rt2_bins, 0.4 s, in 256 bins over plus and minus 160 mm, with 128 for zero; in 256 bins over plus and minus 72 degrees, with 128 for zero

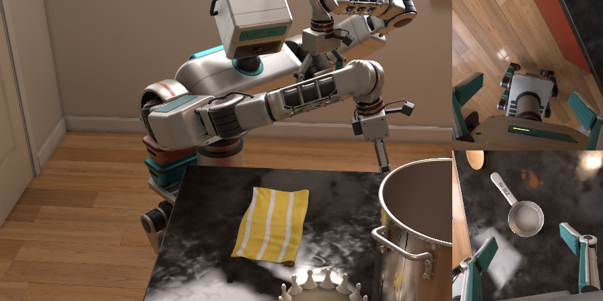R 775 -38 112, 19 20 -96, 74 -67 0, 112. L 409 88 173, 0 0 -100, 0 -100 0, 144. Camera 1749 -1267 1072, -69 52 -50, 62 79 -3

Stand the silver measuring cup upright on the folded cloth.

0 139 143 93 128 128 128 77 128 128 128 128 128 128 0
